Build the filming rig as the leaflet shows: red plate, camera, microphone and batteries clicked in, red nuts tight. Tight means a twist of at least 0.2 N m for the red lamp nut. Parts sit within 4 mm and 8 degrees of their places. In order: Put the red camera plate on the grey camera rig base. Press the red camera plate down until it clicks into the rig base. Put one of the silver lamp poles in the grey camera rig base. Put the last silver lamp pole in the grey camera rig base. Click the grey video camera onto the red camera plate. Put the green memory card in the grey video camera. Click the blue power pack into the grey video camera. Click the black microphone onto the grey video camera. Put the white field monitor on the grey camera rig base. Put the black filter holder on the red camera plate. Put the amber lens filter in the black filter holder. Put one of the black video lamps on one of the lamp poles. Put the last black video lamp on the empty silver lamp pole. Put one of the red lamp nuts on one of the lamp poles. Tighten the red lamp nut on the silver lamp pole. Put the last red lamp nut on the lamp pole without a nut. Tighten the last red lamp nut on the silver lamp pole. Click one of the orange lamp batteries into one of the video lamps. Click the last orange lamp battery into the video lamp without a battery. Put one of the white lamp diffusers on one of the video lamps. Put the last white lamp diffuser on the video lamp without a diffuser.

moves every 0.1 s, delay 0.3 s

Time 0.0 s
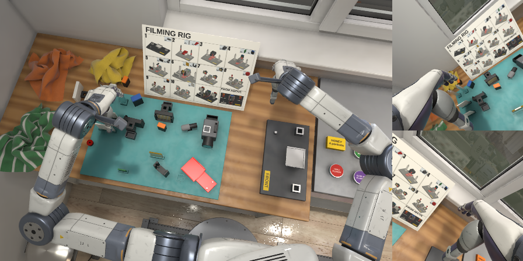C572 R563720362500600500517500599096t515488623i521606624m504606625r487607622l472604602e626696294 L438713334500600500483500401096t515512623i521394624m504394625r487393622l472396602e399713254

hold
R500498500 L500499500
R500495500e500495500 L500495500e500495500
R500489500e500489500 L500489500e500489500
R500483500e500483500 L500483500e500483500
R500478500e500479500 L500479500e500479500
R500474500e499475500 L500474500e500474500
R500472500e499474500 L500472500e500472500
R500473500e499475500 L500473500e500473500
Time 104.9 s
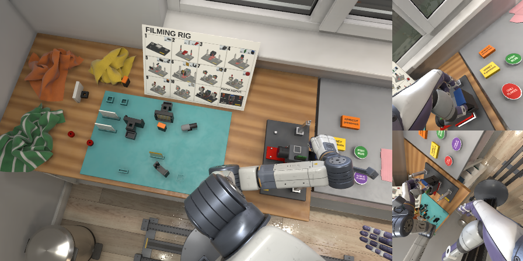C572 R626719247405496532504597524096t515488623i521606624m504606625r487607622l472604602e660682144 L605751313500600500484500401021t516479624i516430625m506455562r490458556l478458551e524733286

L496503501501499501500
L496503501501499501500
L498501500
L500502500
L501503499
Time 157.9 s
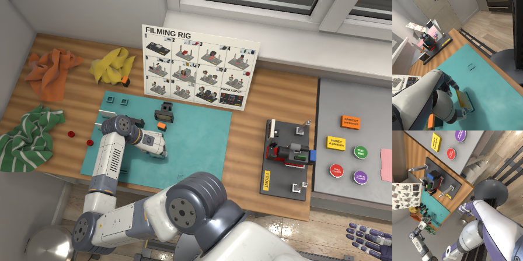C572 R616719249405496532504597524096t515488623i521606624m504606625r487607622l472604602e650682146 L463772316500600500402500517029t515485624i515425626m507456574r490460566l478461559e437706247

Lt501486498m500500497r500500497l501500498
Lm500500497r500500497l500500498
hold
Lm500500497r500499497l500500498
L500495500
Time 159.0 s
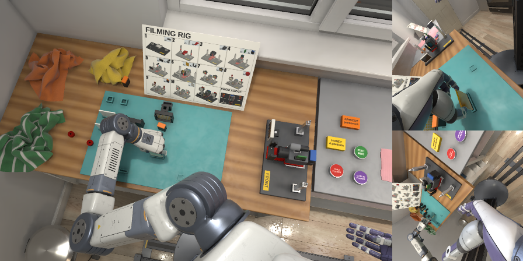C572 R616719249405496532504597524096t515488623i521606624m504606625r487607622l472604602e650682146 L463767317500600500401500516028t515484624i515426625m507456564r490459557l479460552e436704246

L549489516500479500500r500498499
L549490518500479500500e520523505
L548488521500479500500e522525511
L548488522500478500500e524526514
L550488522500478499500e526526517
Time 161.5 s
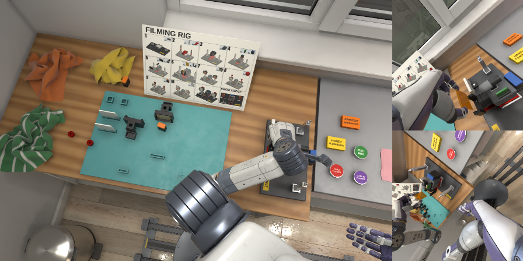C572 R616719249405496532504597524096t515488623i521606624m504606625r487607622l472604602e650682146 L571742320499600500483500401028t515484624i515426625m507455562r490457556l478459551e498736275

L500500500
Lt500487498i502514497
L499499497504500499500
L498500495508500498500
L497501492510500497500
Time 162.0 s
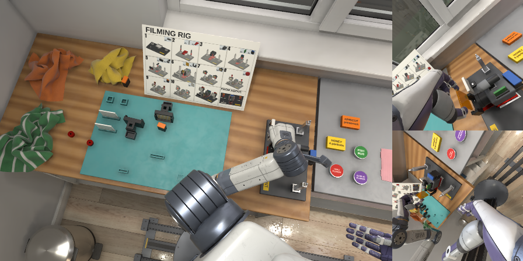C572 R616719249405496532504597524096t515488623i521606624m504606625r487607622l472604602e650682146 L571743320499600500483500401028t515484624i515426625m507455562r490457556l478459551e498736274

L498501492510500497500
L499502495
L500504498503500500500
L500505501
L500505500
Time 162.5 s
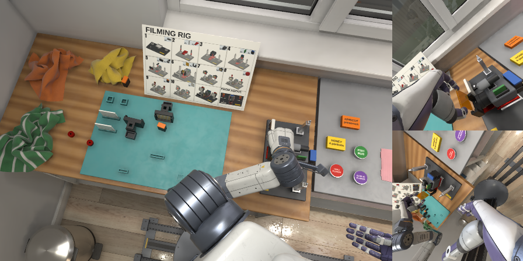C572 R616719249405496532504597524096t515488623i521606624m504606625r487607622l472604602e650682146 L570743318502599512484512402028t515484624i515426625m507455562r490457556l478459551e492736272

L499504500
hold
L500502499
hold
L500501499499500500500
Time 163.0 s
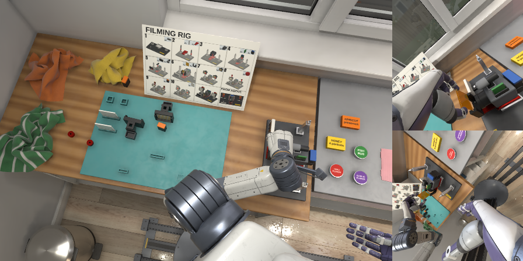C572 R616719249405496532504597524096t515488623i521606624m504606625r487607622l472604602e650682146 L570745318502599514484515402028t515484624i515426625m507455562r490457556l478459551e490736271

L500500499498500500500
L500502501496500501500
L501503504494500501500
L501504506493500501500
L501504506493500501500
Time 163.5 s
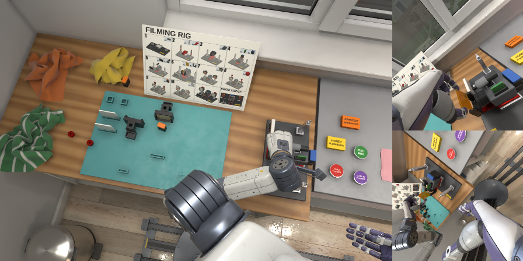C572 R616719249405496532504597524096t515488623i521606624m504606625r487607622l472604602e650682146 L570746317502599513484513402028t515484624i515426625m507455562r490457556l478459551e490736270

L501504505493500501500
L501505503e502499508
L500506501e496498510
L500506500e493498512
L500505500t502486499i501513498e494498510
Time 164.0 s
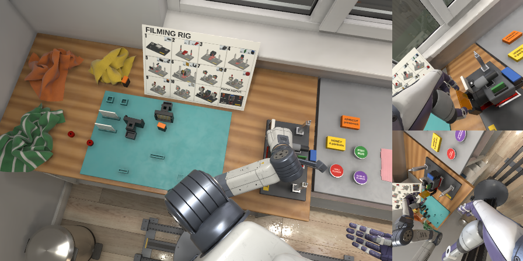C572 R616719249405496532504597524096t515488623i521606624m504606625r487607622l472604602e650682146 L570747319501600503483503401028t515484624i515426625m507455562r490457556l478459551e494736272

L500506500e496498507
L500506500
L500507500
L500506500
L500506500
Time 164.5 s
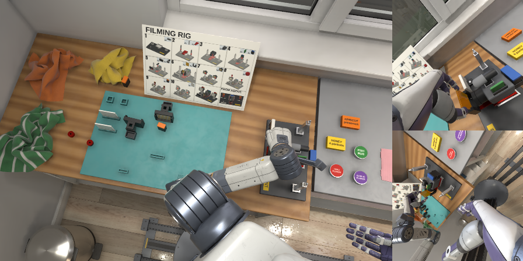C572 R616719249405496532504597524096t515488623i521606624m504606625r487607622l472604602e650682146 L570750319501600501483501401028t515484625i515426625m507455562r490457556l478459551e491736276

L500506500
L500506500
L500506500
L500506500
L500506500
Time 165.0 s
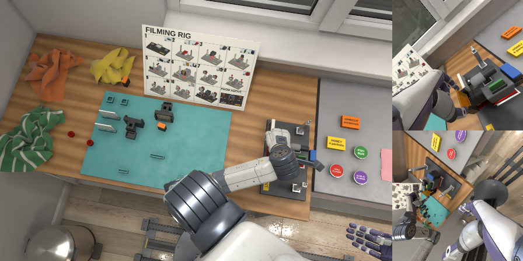C572 R616719249405496532504597524096t515488623i521606624m504606625r487607622l472604602e650682146 L570753319501600501483501401028t516484625i515426626m507455562r490457556l478459551e490736276

L500504500
Lt500486497
hold
L500500500
hold
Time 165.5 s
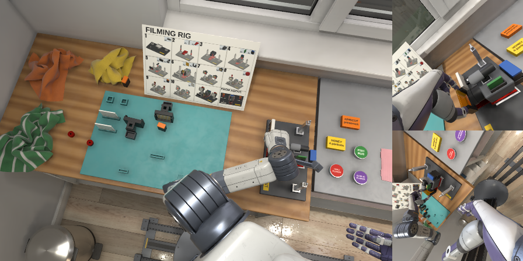C572 R616719249405496532504597524096t515488623i521606624m504606625r487607622l472604602e650682146 L570756319501600501483501401028t516484625i515426626m507455562r490457556l478459551e489736275

Lt500493499i501508499
L500499500t500499500i500501500
L500498500t500502500i500498500
L500497500t500504500i500496500
L500494500t500508500i500490500m500501502r500501502l500501501
L500488500m500501506r500503503l500501503
L493484503500498500500t500503500i500495500m500500507r500502507
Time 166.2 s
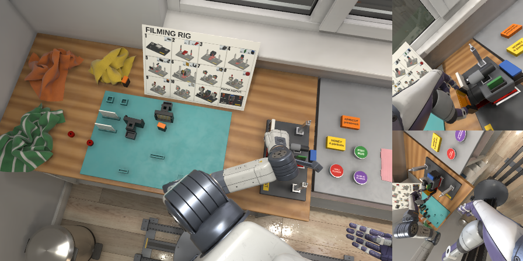C572 R616719249405496532504597524096t515488623i521606624m504606625r487607622l472604602e650682146 L570756319501600501483501401030t515485624i514424626m507455562r490457556l478459551e489736275

L479484508500493501500m500500506r500500505l501501505
L465489514499487501500m500500506r500500503
L458496518499482500500t500499500r500500502l500500503
L455502520500480500500r500500502l500500502e480497493
L454505520500479501500r500500502e479496493
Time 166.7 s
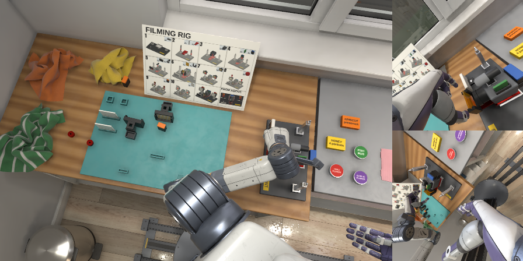C572 R616719249405496532504597524096t515488623i521606624m504606625r487607622l472604602e650682146 L567750320500600501487501401041t515492624i514415626m507456569r490459562l478460555e490736276

L455505520500479501500r500500502l501500501e481496493
L456504520500479500500m500500501l501500501e485497492
L455503519501479500500r500501501
L456503519500480501500
L455504519500479501500
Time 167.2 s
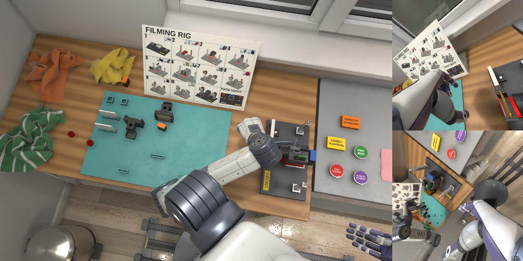C572 R616719249405496532504597524096t515488623i521606624m504606625r487607622l472604602e650682146 L546750329500600500518500402040t515491624i514415626m507456574r490459565l478460558e481734272

L455505519500479501500
L455505519500479500500e493498496
L456504518500480500500e494498499
L455504519500479501500e495498501
L455504520500479501500e498499502
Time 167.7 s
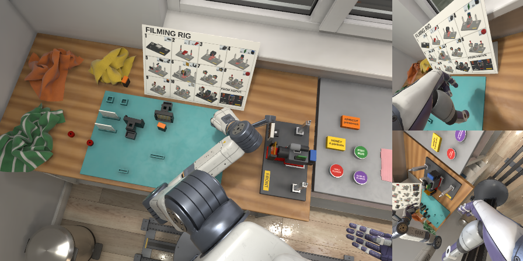C572 R616719249405496532504597524096t515488623i521606624m504606625r487607622l472604602e650682146 L524752338500600500551500414040t515491624i514415626m507456574r490460566l479461559e476733268

L454504521500479501500e500500505
L456503521500480500500e501500507
L456503520500480500500e501500510
L456503520500480501500e501499512
L456504519500479501500e501499514
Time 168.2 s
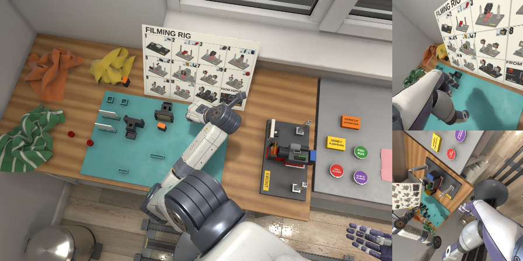C572 R616719249405496532504597524096t515488623i521606624m504606625r487607622l472604602e650682146 L500754348500600500579500439040t515491624i514415626m507456574r490460566l479461559e474733269

L456504519500479501500
L458507518500480500500
L461511516500484500500
L468513513501488501500
L482515506
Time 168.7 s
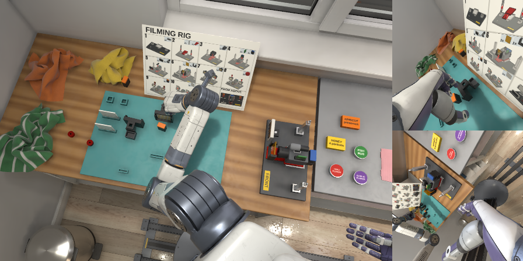C572 R616719249405496532504597524096t515488623i521606624m504606625r487607622l472604602e650682146 L479756357500600499595500469040t515491624i514415626m507456574r490460566l479461559e475732276

L493513502
L499508499500500500500
hold
hold
hold
